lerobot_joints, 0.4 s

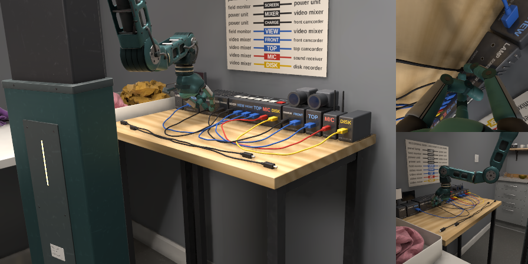R joints -10 10 90 1 -102 24, 515 43 41, 59 -15 -79, 77 -20 61, 21, tips 0 30 107, 11 6 154, -12 7 155. Torso joints 773. Base. Camera -724 -786 355, 79 55 -26, 56 -83 -5
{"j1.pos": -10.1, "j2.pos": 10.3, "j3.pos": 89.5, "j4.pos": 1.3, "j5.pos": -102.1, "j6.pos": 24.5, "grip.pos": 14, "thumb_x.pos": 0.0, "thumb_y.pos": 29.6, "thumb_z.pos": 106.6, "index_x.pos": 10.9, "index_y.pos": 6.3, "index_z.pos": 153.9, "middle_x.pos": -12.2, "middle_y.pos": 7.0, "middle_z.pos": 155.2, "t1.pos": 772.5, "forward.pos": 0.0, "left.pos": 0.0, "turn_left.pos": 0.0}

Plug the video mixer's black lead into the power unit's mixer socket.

{"j1.pos": -9.9, "j2.pos": 10.9, "j3.pos": 88.6, "j4.pos": 1.2, "j5.pos": -101.6, "j6.pos": 24.6, "grip.pos": 4, "thumb_x.pos": 0.0, "thumb_y.pos": 29.1, "thumb_z.pos": 106.5, "index_x.pos": -2.4, "index_y.pos": -1.0, "index_z.pos": 146.8, "middle_x.pos": 2.0, "middle_y.pos": -1.1, "middle_z.pos": 147.7, "t1.pos": 772.5, "forward.pos": 0.0, "left.pos": 0.0, "turn_left.pos": 0.0}
